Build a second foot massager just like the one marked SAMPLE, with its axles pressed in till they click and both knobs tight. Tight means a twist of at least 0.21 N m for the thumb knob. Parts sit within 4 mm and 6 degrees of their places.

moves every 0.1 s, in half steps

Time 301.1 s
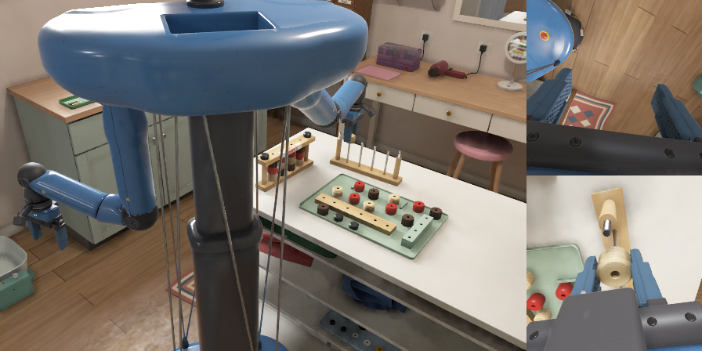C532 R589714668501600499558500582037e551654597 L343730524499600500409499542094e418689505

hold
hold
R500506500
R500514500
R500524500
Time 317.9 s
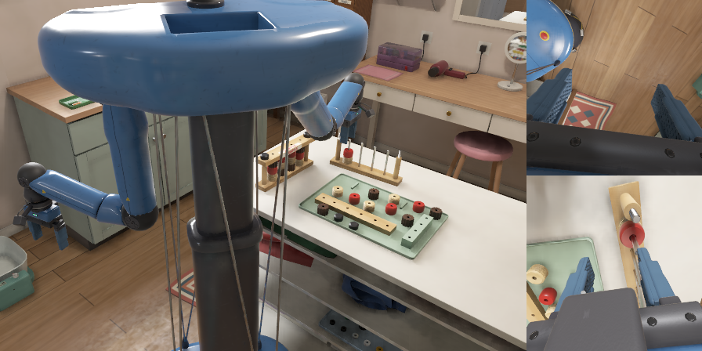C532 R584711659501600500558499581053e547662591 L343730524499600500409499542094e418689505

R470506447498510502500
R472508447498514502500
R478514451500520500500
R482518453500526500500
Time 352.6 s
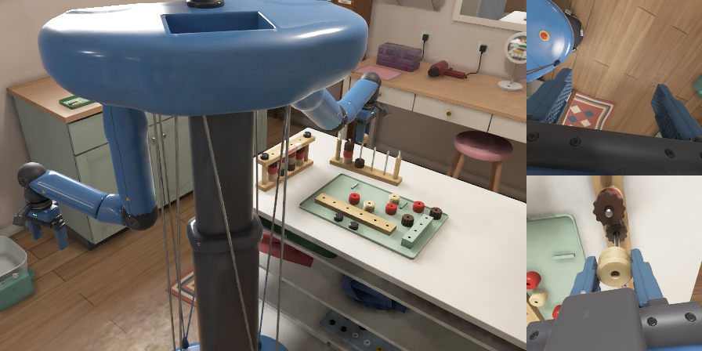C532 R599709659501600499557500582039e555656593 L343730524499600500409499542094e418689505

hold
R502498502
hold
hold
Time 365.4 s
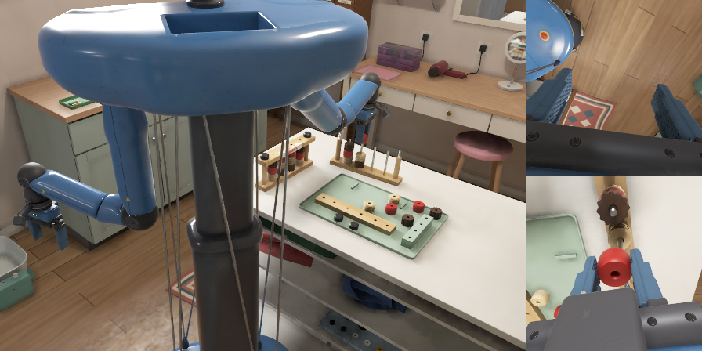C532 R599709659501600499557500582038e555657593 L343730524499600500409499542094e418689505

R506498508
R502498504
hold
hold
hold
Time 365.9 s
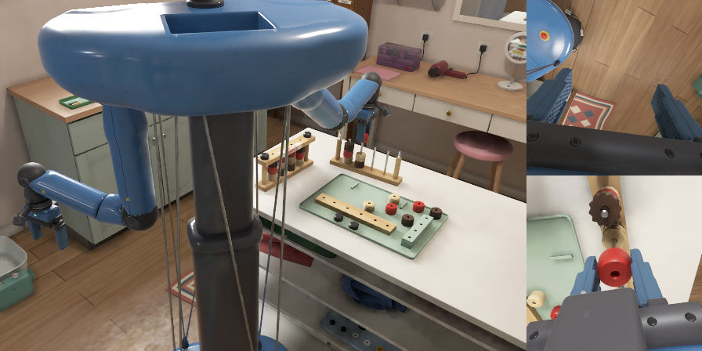C532 R600709660501600499557500582038e556655594 L343730524499600500409499542094e418689505

R498502498
R498504498
R498506500
R498506502
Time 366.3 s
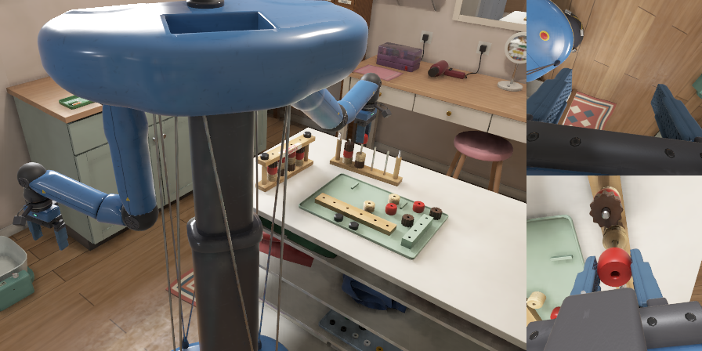C532 R599710660501600499557500582038e556656593 L343730524499600500409499542094e418689505

R498506500
R500508500
R502510498
R500512500
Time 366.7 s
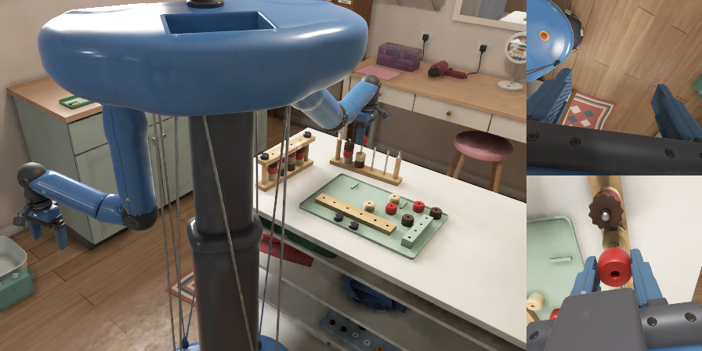C532 R599712660501600499557500582038e556656593 L343730524499600500409499542094e418689505

R500512500
R500506500
R500504500
hold
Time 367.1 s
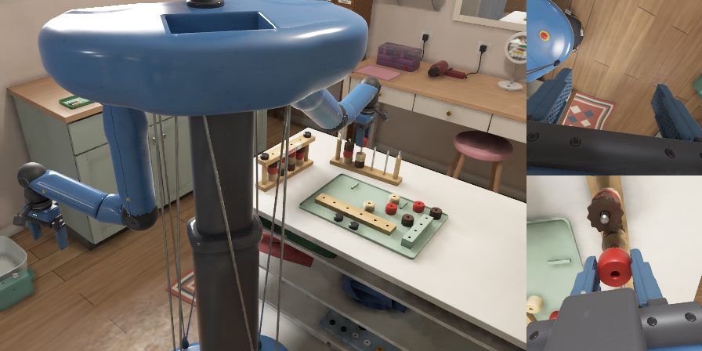C532 R599714660501600499557500582038e556656593 L343730524499600500409499542094e418689505

hold
R500502500
R498510500
R498520498
R498528496
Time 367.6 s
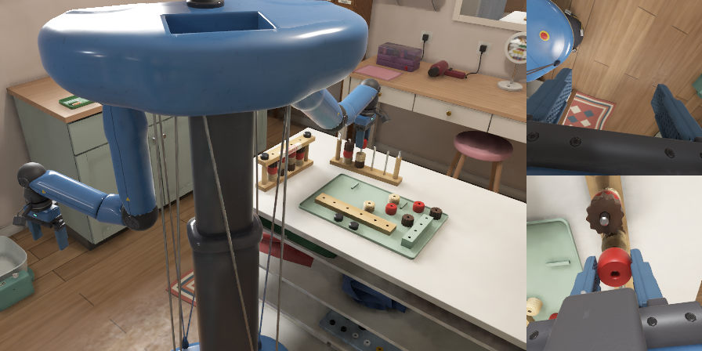C532 R599716660501600499558500582038e555656593 L343730524499600500409499542094e418689505

R498530498
R498526500
R498520502
R496514500
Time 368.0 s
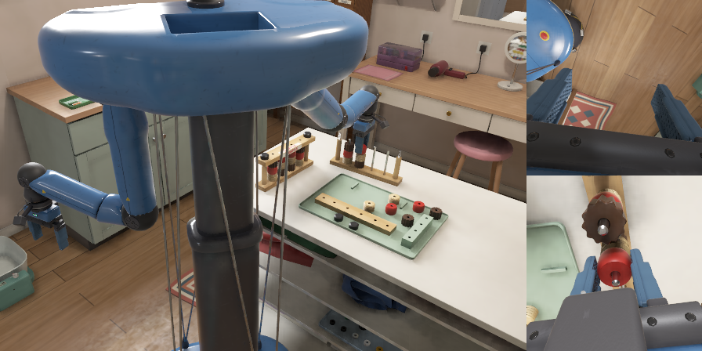C532 R599722660501600499558500582038e556656593 L343730524499600500409499542094e418689505

R496508500
hold
hold
R498502500500500500516
hold
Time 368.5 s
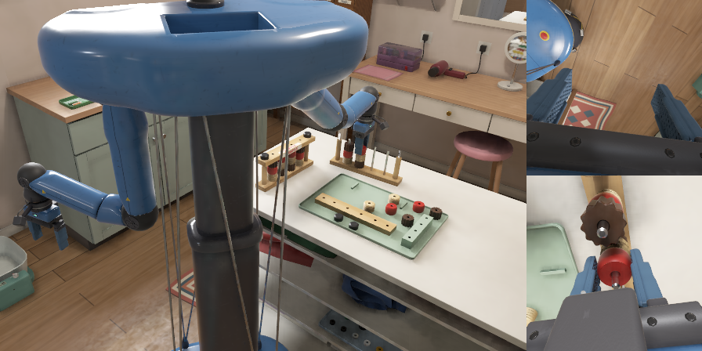C532 R599723660501600500558500582038e556655593 L343730524499600500409499542094e418689505

hold
hold
hold
hold
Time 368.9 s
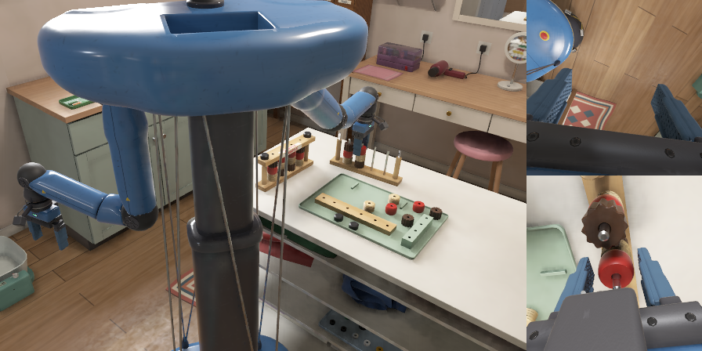C532 R599723660501600499557500582054e555656593 L343730524499600500409499542094e418689505

hold
hold
R500492500
R500484500
R502470498
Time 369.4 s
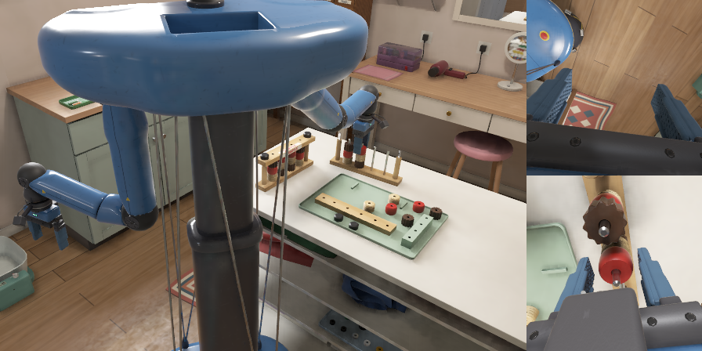C532 R599721660501600499558500582054e555656593 L343730524499600500409499542094e418689505

R502458496
R500456494
R496462492
R487472485
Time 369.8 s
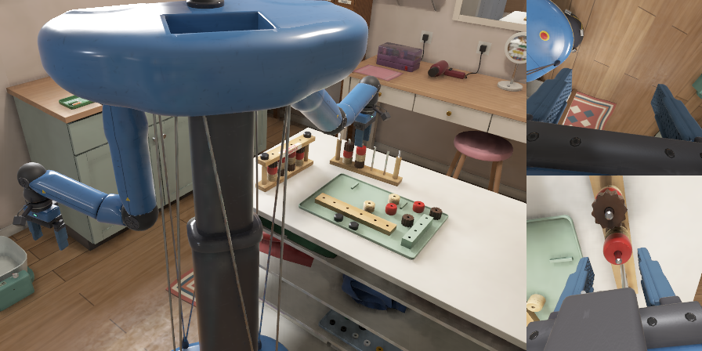C532 R599712658501600500558499582054e555657592 L343730524499600500409499542094e418689505

R479484475
R478494465
R478502455
R482510445
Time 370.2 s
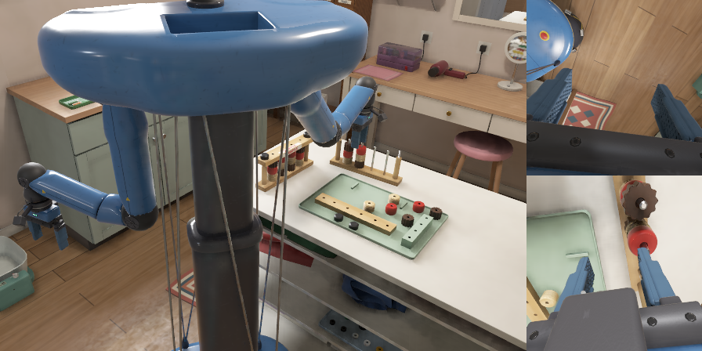C532 R594711650501600500558499582054e551665585 L343730524499600500409499542094e418689505

R491514442
R502520444498502502500
R516524445
R527528441500502500500
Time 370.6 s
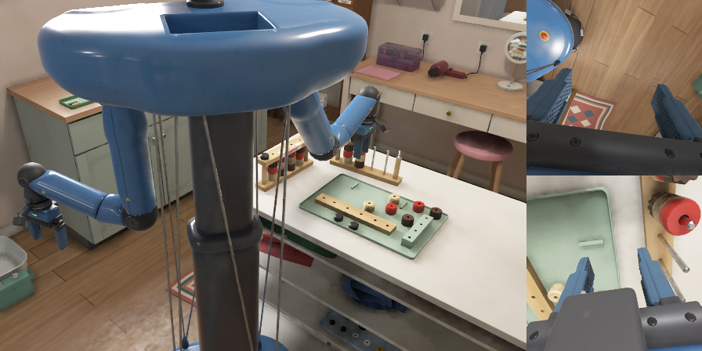C532 R595716637501600499558500581054e548673576 L343730524499600500409499542094e418689505

R531530437500502500500
R531530431500502500500
R531528429500504500500
R529526429
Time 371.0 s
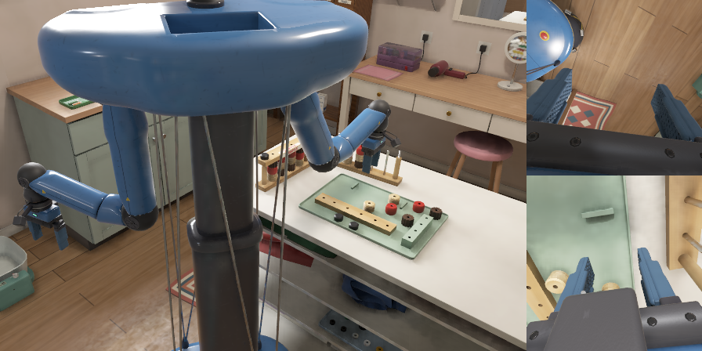C532 R602722622501600500560500580054e548677567 L343730524499600500409499542094e418689505

R531526427498502500500
R533520425
R533516425500504500500
R531512425
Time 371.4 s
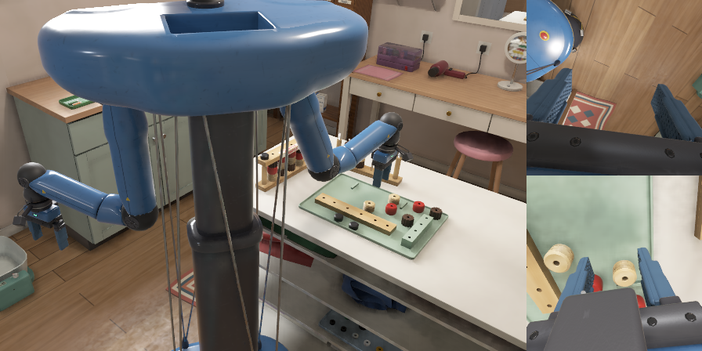C532 R609727605500600500562500579054e547680558 L343730524499600500409499542094e418689505

R531512423500502500500
R531510423498502498500
R531510425498504498500
R531512425500504500500
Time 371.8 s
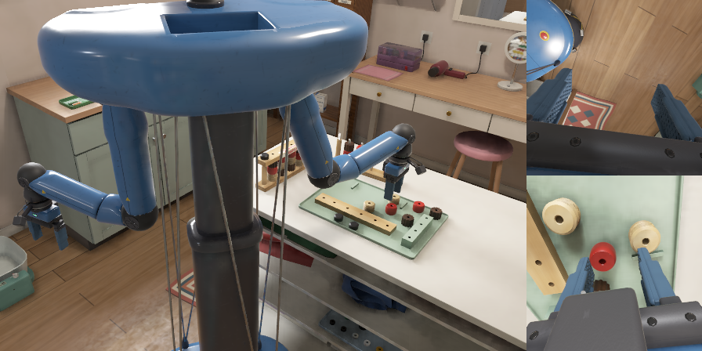C532 R616729588501600500564500577054e547682551 L343730524499600500409499542094e418689505

R533512425
R531510431500502500500
R529506439498504500500
R522506449
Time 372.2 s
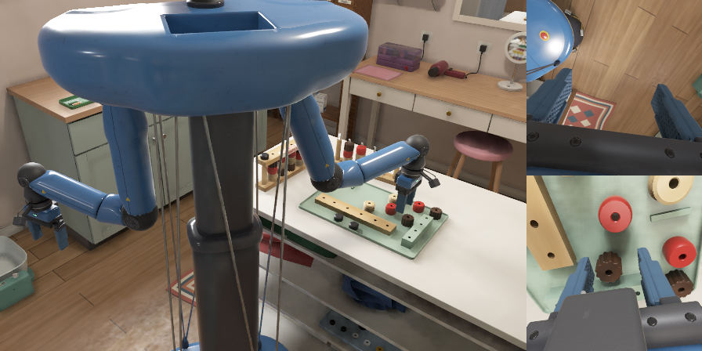C532 R623731574500600499565500576054e548683546 L343730524499600500409499542094e418689505

R518506461
R511506474
R507502484
hold
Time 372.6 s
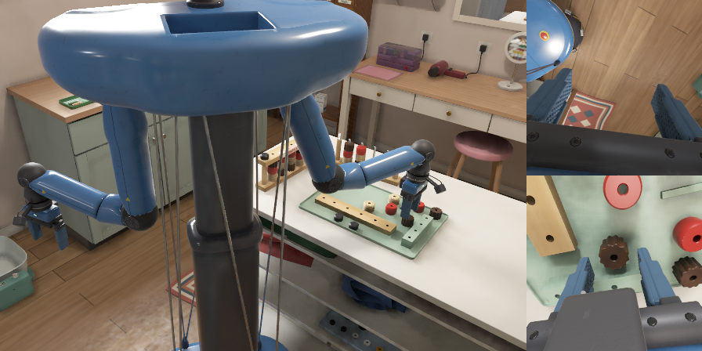C532 R625732568500600499565500576054e549682545 L343730524499600500409499542094e418689505

hold
R500500500
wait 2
R500504500
R500510500
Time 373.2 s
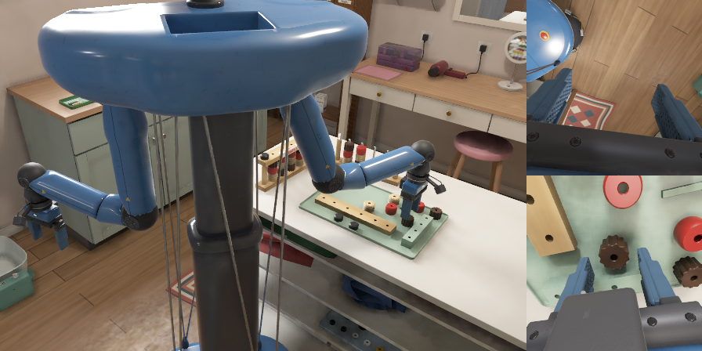C532 R625733568500600499565500576054e549682545 L343730524499600500409499542094e418689505

R500520500
R500526500
R500528500
R502526500
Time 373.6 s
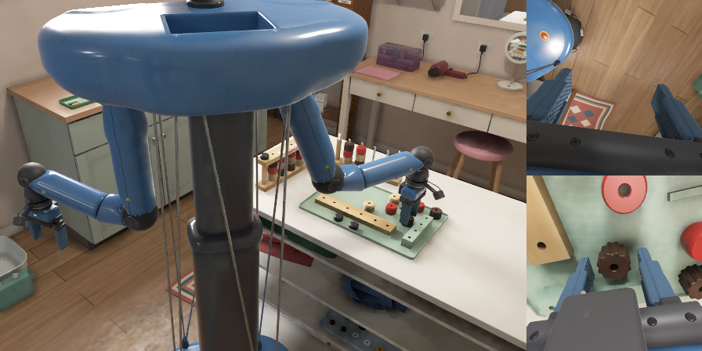C532 R625739568500600499565501576054e549683544 L343730524499600500409499542094e418689505

R502518500
R500510500
hold
hold
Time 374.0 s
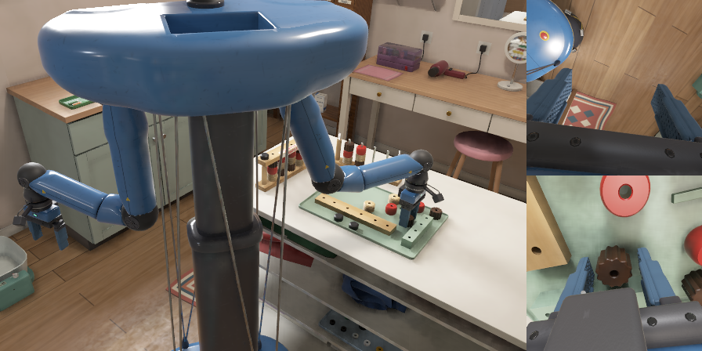C532 R625741568500600499565500576054e549683544 L343730524499600500409499542094e418689505

hold
R500500500500500500460
R500500500500500500460
R500500500500500500460
R500500500500500500460
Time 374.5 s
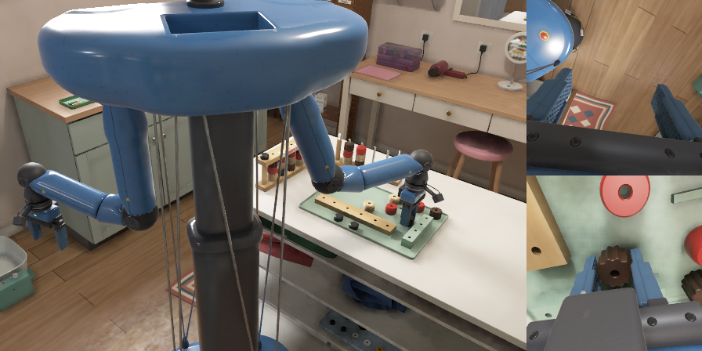C532 R625741568500600499565500576038e549683544 L343730524499600500409499542094e418689505

R500500500500500500461
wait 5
R500492502
R500484502
R498472500
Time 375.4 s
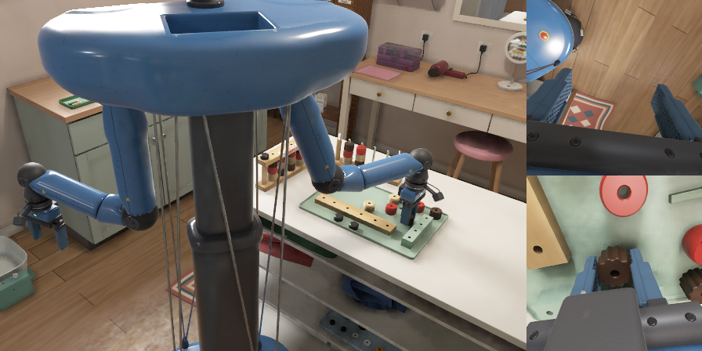C532 R625739569501600499565500576038e549683545 L343730524499600500409499542094e418689505

R496462500
R496460502
R498462508
R495472518
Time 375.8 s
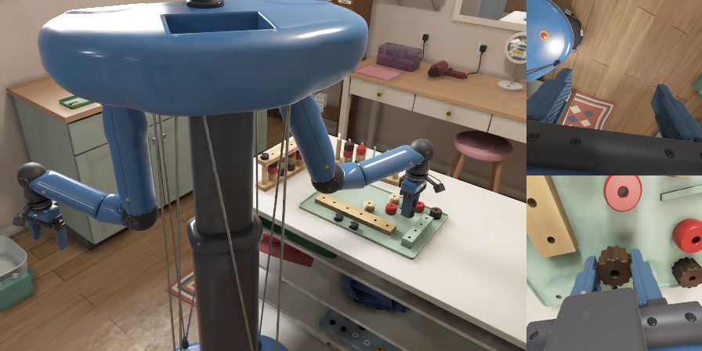C532 R624731569501600499565500576038e549683545 L343730524499600500409499542094e418689505

R493484528
R488492538500498500500
R484494549
R479494561502498500500
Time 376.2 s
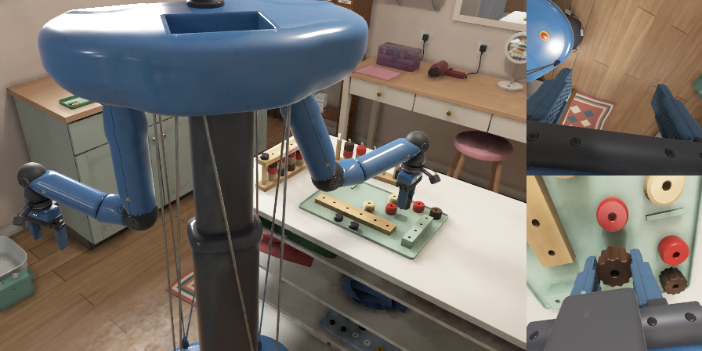C532 R622728578501600499565500576038e549682548 L343730524499600500409499542094e418689505

R475492569502496500500
R475492575500496500500
R479492577500496500500
R478492579
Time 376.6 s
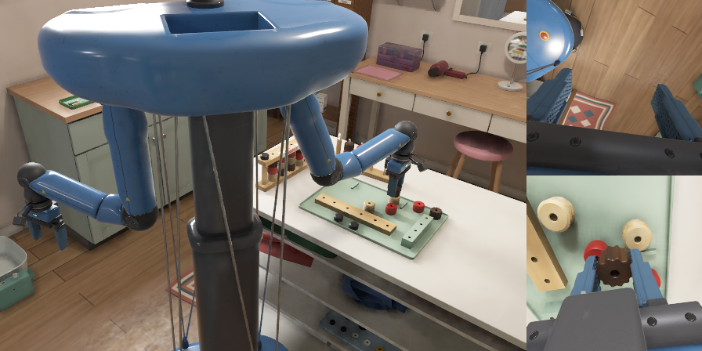C532 R617727594501600499562500578038e549681554 L343730524499600500409499542094e418689505

R474492579502496500500
R473488577
R473482573500496500500
R473476573
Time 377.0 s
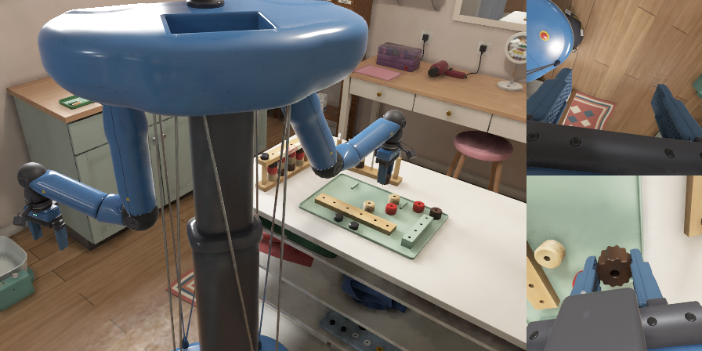C532 R611724611501600499560500580038e550678561 L343730524499600500409499542094e418689505

R475472573500498502500
R477466571502498502500
R477460567502496500500
R479460561
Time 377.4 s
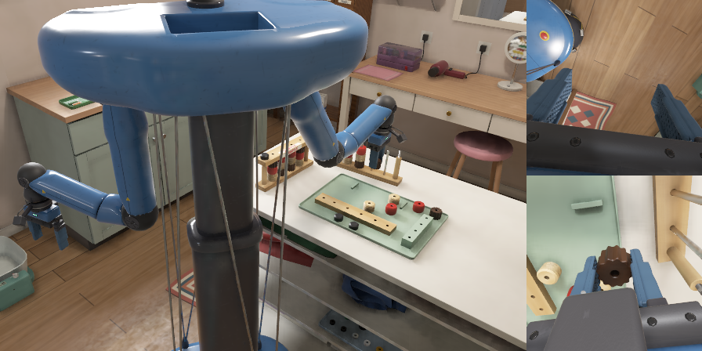C532 R606717627501600499558500581038e552674571 L343730524499600500409499542094e418689505

R482460553500498500500
R484466545
R490474540
R500482534
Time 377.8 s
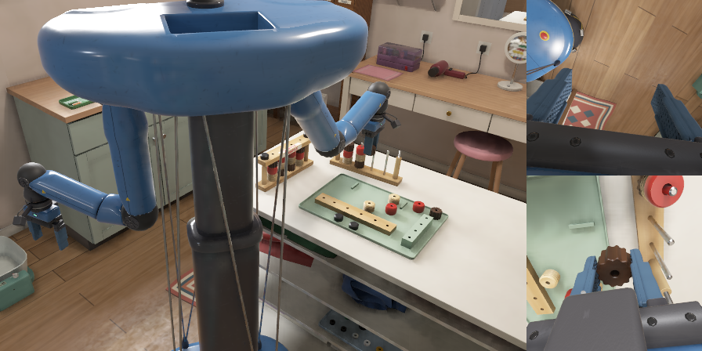C532 R602710638501600499558500582038e553669578 L343730524499600500409499542094e418689505

R509490530
R517498529
R523502529
R525502531
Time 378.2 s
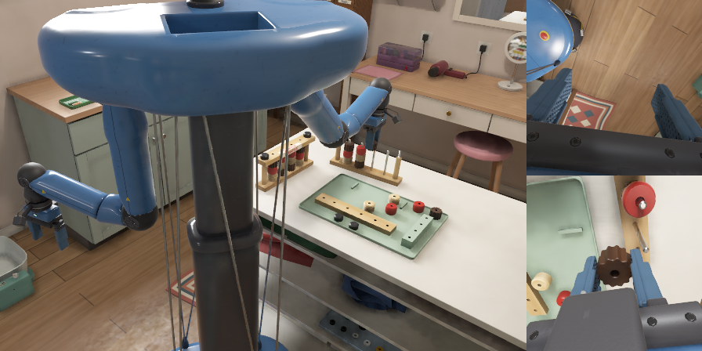C532 R606709645500600499558500582038e556664584 L343730524499600500409499542094e418689505

R525502531
R521502529
R515500525
R509498516
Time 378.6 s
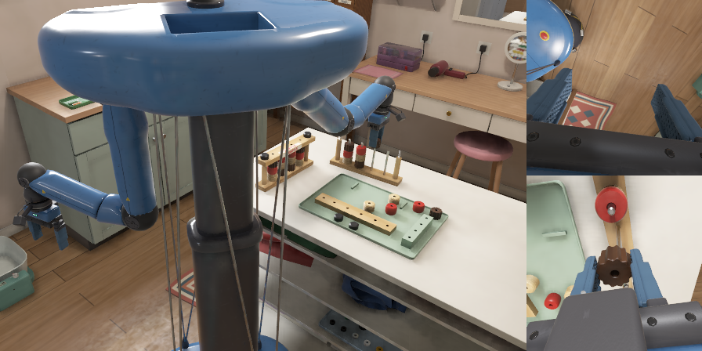C532 R610710651500600499558500582038e561656589 L343730524499600500409499542094e418689505

R506498508
hold
hold
hold
R498500500
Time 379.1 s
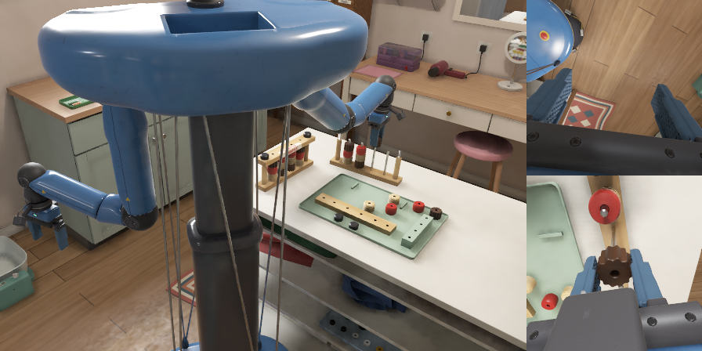C532 R611709652501600499558500582038e561655590 L343730524499600500409499542094e418689505

hold
R498500500
R498502500
R498506500
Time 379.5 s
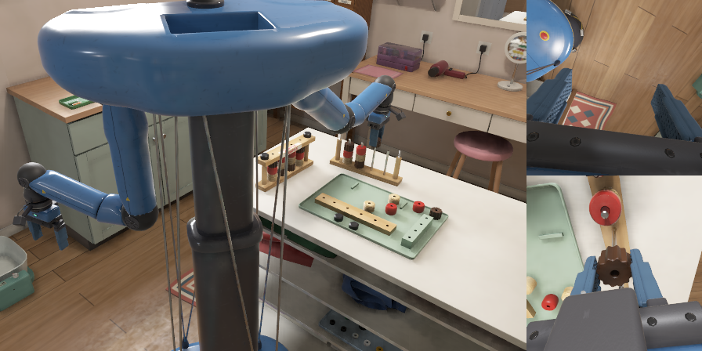C532 R611710652501600499558500582038e561655590 L343730524499600500409499542094e418689505

R498508500
R500508498
R500508498
R500510500
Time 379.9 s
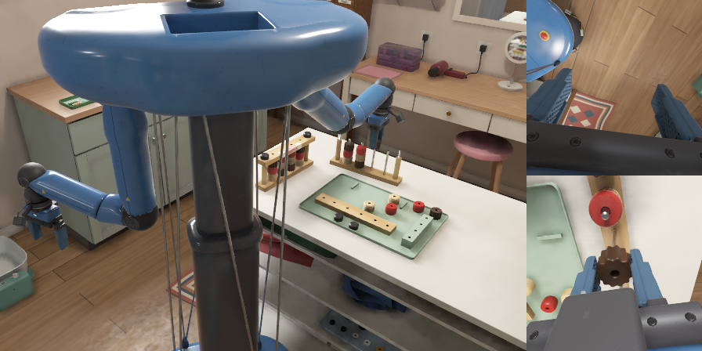C532 R611712652501600499558500582038e561656590 L343730524499600500409499542094e418689505

R500510500
R500506500
R498504500
hold
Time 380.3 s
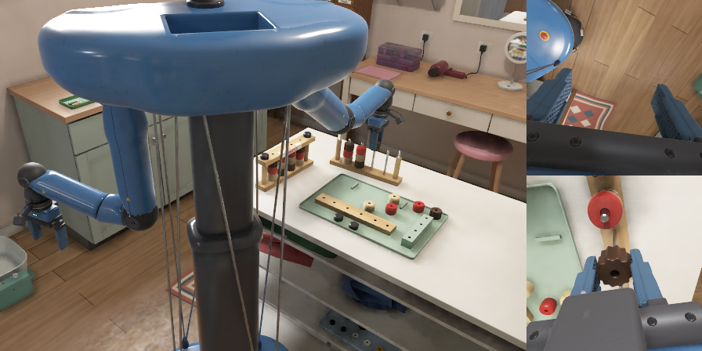C532 R611713652501600499558500582038e561656590 L343730524499600500409499542094e418689505

hold
R500504500
R500510500
R500518502
R500526502
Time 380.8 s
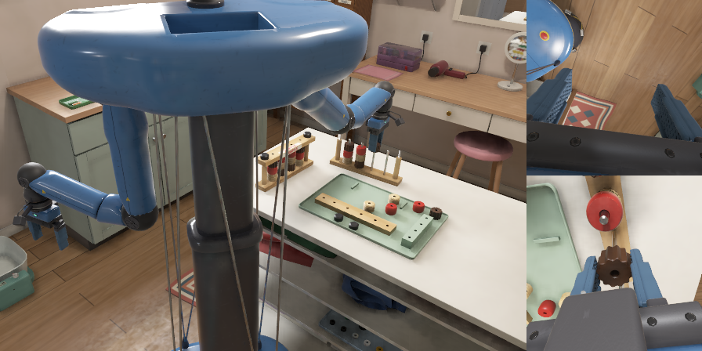C532 R611716652501600499558500582038e561655590 L343730524499600500409499542094e418689505

R500532500
R500536500
R500536502
R500534502
